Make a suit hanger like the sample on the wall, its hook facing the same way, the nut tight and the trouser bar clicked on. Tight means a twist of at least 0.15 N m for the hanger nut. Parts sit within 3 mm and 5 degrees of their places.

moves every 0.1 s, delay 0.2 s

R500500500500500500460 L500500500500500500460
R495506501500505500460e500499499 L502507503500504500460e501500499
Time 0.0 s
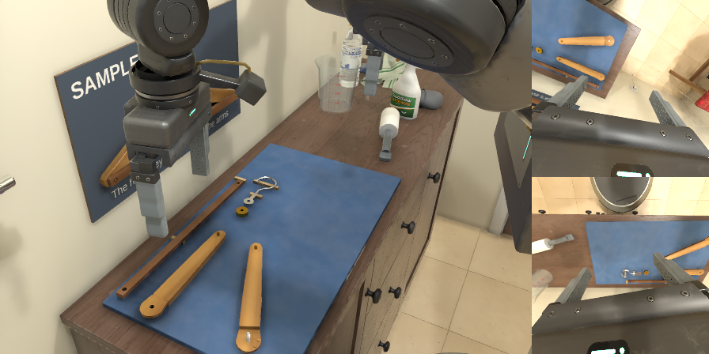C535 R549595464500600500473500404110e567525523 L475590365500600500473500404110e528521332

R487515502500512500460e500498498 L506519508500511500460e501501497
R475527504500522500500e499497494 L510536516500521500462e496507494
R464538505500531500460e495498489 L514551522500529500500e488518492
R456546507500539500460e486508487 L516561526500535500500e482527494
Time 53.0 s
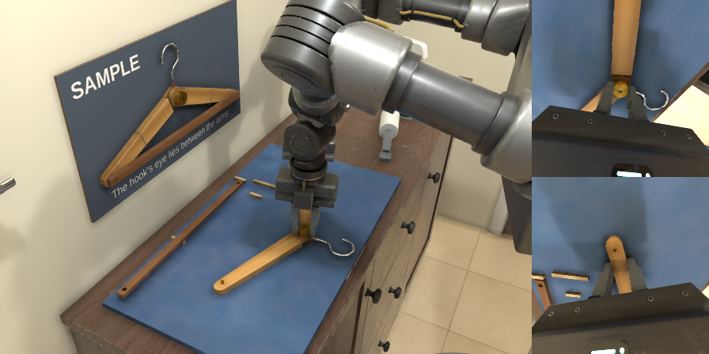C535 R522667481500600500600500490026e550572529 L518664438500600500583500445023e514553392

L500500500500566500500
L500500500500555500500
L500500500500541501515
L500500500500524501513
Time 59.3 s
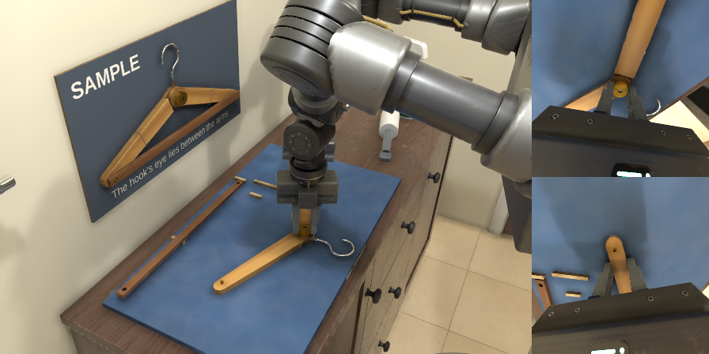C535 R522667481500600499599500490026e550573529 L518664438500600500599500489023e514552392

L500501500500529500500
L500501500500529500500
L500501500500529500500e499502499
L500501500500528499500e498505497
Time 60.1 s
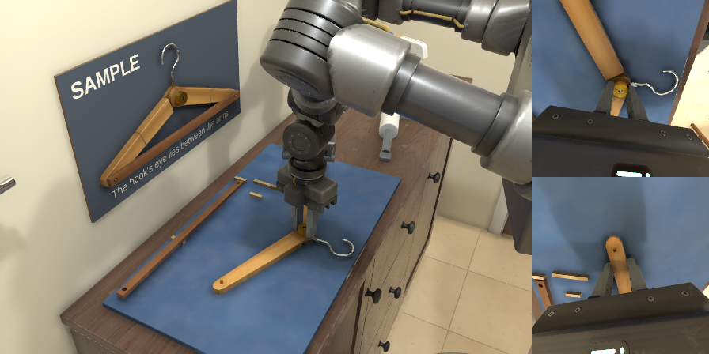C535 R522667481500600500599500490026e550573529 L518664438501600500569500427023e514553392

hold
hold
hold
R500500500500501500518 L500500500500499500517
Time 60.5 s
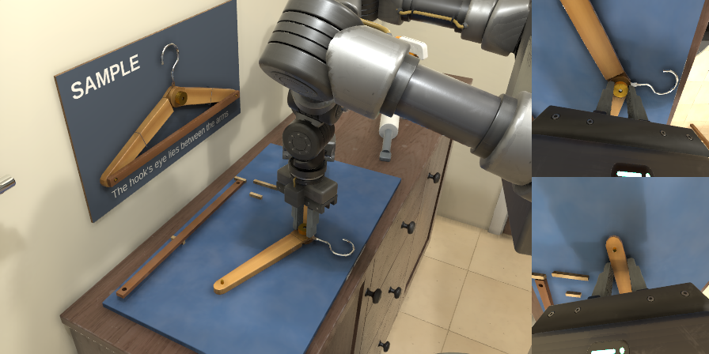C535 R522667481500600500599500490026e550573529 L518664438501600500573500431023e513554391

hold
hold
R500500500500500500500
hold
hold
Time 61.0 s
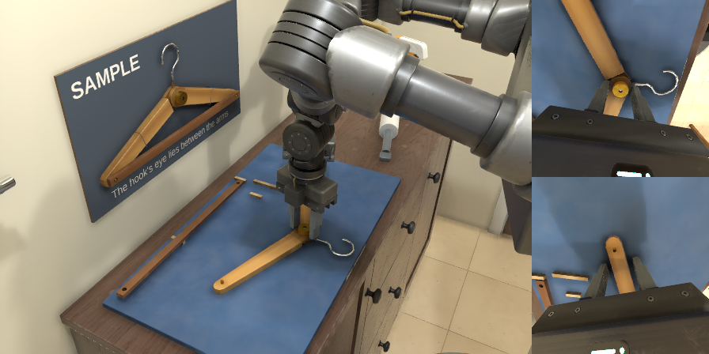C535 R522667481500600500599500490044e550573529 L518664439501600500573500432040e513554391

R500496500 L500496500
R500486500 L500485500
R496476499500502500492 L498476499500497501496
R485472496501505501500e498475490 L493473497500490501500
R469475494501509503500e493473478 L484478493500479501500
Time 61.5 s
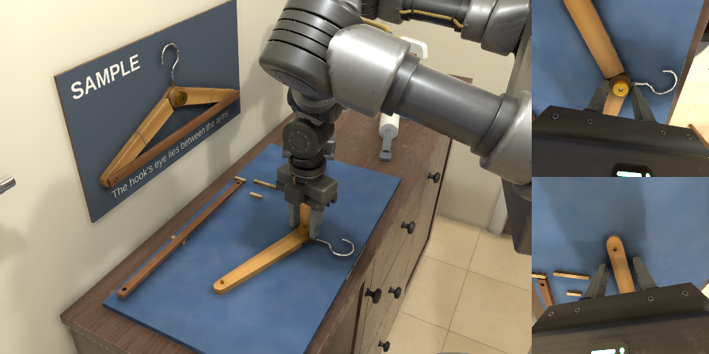C535 R522663481500600500599500489040e551570529 L518659439500600500574500433040e514550390

R450484491502514504500e487482468 L472488488501464501500
R440492491502517505500e484496462 L464497483501453501500
R438496490502518505500 L459501481502447501500
R446498491501516505500 L459501481502446501500e490511476
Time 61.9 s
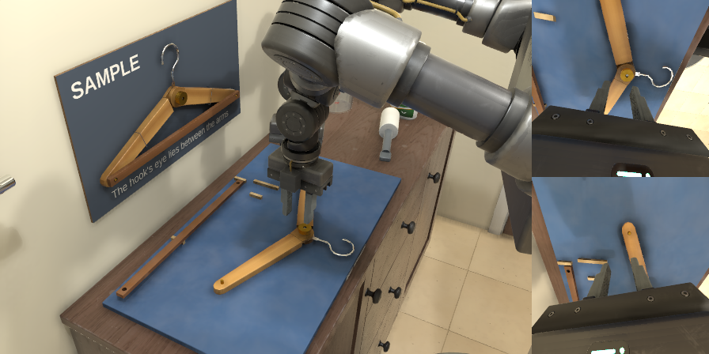C535 R506656478496600502596505473036e547563518 L509653435499600501595502469036e512548383

R455497492501513505500 L459500481502445501500e491510478
R465498494501510504500 L460500481502445501500
R474499496501508503500 L459501481503445501500
R483500498501505502500 L458501481503445501500
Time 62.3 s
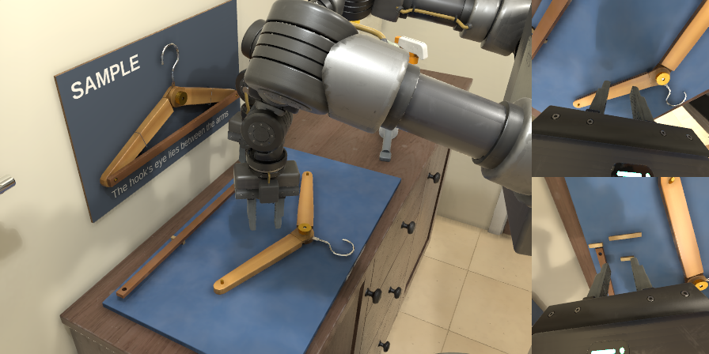C535 R487655475491599504589510456036e542565504 L493654427497600502592502540036e508553374

R491500499500503502500 L459501481503445501500
R497499500500501501500 L460500481504446501500
L460500481504445501500
R500500500 L460499481504445501500
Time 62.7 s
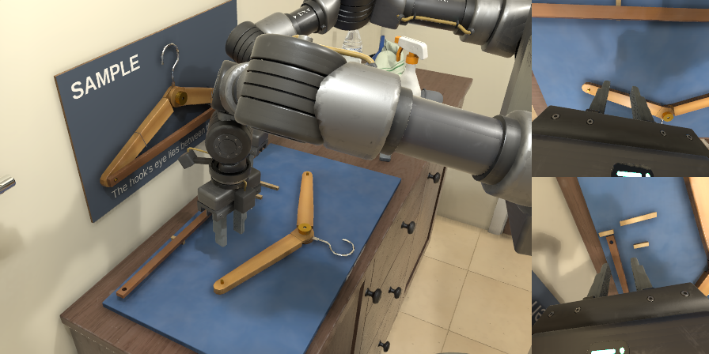C535 R483655475489599505587512451036e541567500 L477654420495600503541499591036e506559367

L459501481505445500500
L459501482505446500500e497515499
L460501483506447500500e498514504
L463500484505450500500
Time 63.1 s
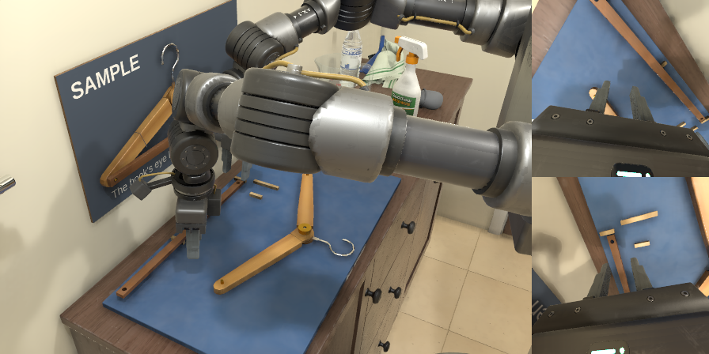C535 R483655475489599506587512451036e540567500 L463654413492600504478494597036e504566364

L467500485505456500500
L473500488504464500500
L481500491503474500500
L488500494502483500500
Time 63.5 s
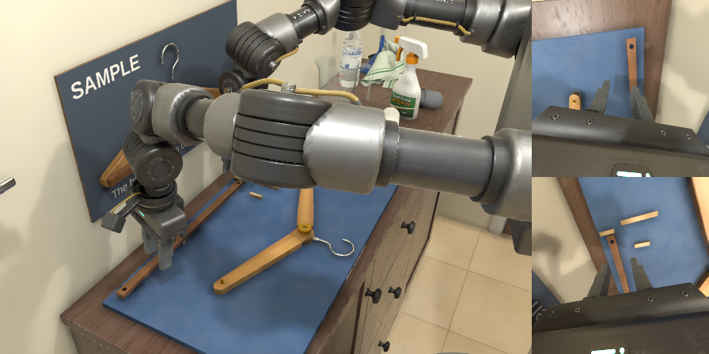C535 R483655475489599506587512452036e541567500 L448654407490599506421488561036e504571368

L494499498501492500500
L497499500500497500500
hold
hold
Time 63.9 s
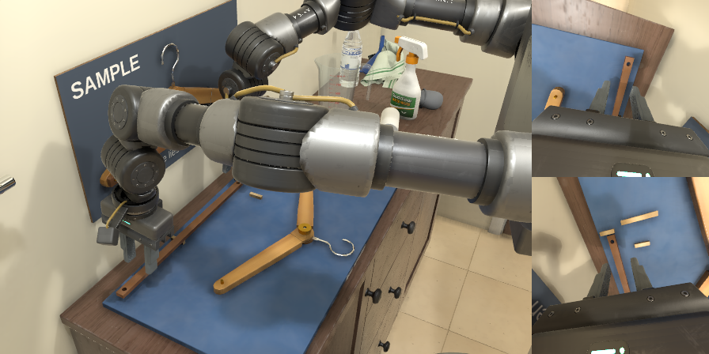C535 R483655475489599506587512452036e541567500 L445654405489599506413488547036e504573370

hold
R497507500500499500500 L499507500
R494515500500498500500 L497513501500499500500
R493521501 L496517502
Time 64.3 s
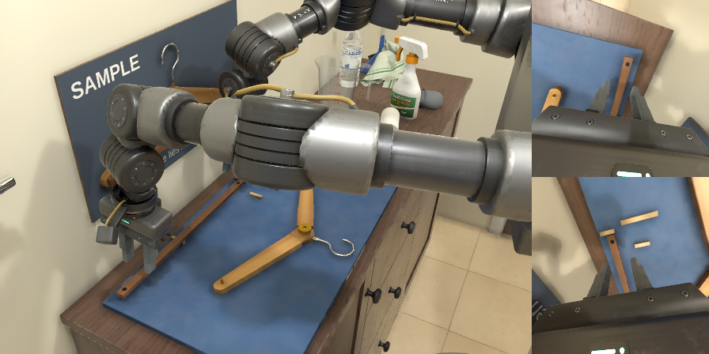C535 R482656475489599505587512452036e540567500 L445656405489599505413488547036e504573371

R493521502500499500500 L495516503
R495519503 L496514502
R496515502 L498512501
R497512501 L499510501
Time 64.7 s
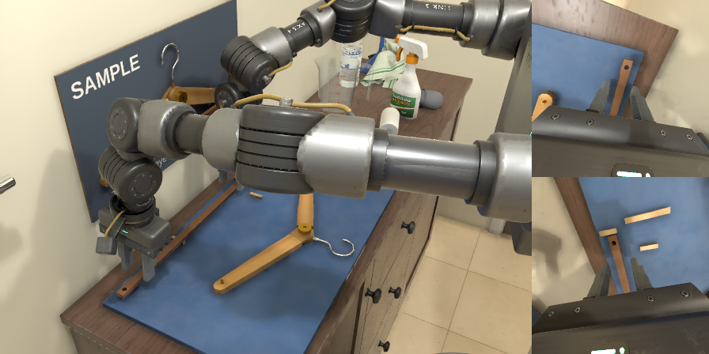C535 R480664476490599505588512453036e539573497 L443662406489599505412488546036e505578375

R498509501 L498508501
R499506501
hold
hold
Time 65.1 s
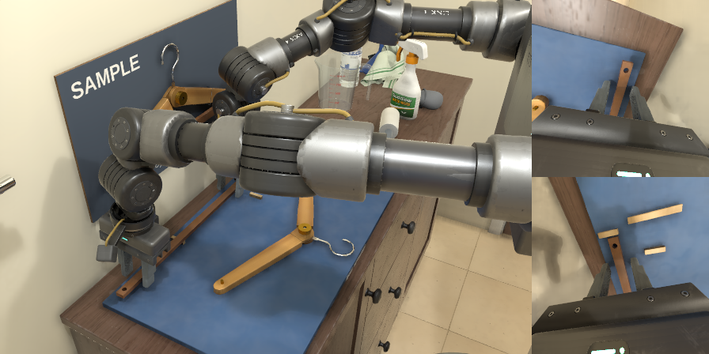C535 R479667476489599505588512453036e539577496 L442665407489599505412488546036e505581378

R500499499500499500464 L501499500500500501464
hold
hold
hold
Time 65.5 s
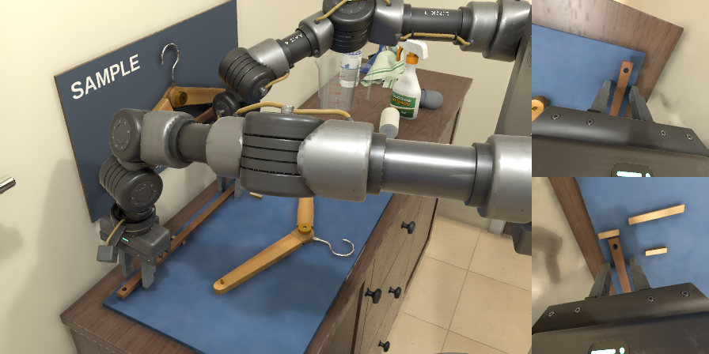C535 R479667476489599505588512454018e539577496 L443664407489599505412487546019e505581376

hold
hold
R503494499 L502494498
R507488497 L506489496
R517484493 L516485492500500499500
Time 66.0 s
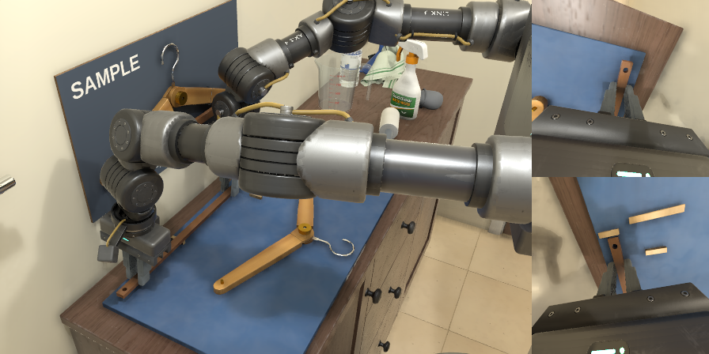C535 R479667476489599505588512454015e539576496 L443664406489599505412487546015e505581376

R528485491 L527486489
R537489496500500499500e507483528 L538490494500499499500
R544493505501500497500 L545495503501499498500e499488463
R548497512500499496500 L549499510501499497500e501487476
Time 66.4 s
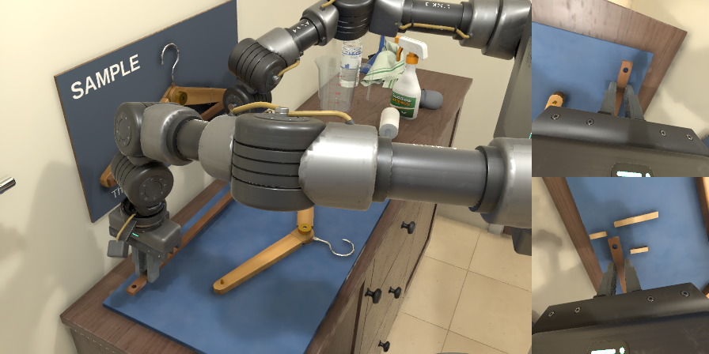C535 R490661473489599506588512454015e541570504 L454659404489599505412488546015e503575361

R548499515500499496500 L550501513501499496500
R546500516 L548501513
R542499514501499497500 L544500512500500497500e501492495
R535499511501499497500e509494520 L538502509500500497500e501491500
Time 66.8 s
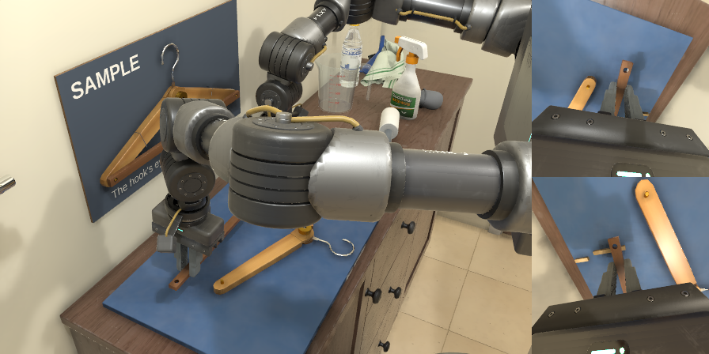C535 R507660478492600505589509455015e546567517 L472659409492600506411490545015e503572353

R529500509e507490513 L531502508
R521501507e505489508 L523503506500500498500
R516502505e504491504 L516503505
R509501503500500499500 L509502503
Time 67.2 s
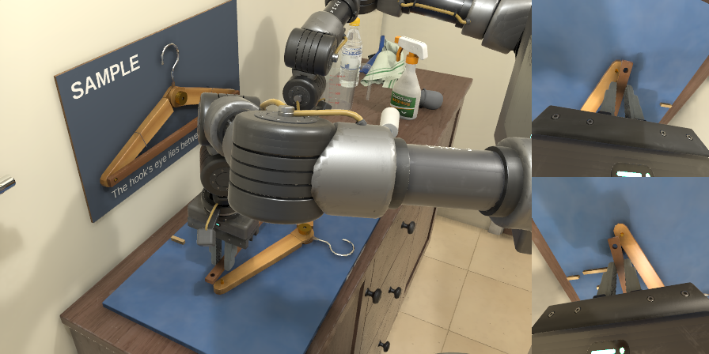C535 R517660481494600506589508456015e549564524 L482660411494600506411492544015e503569353

hold
hold
hold
hold
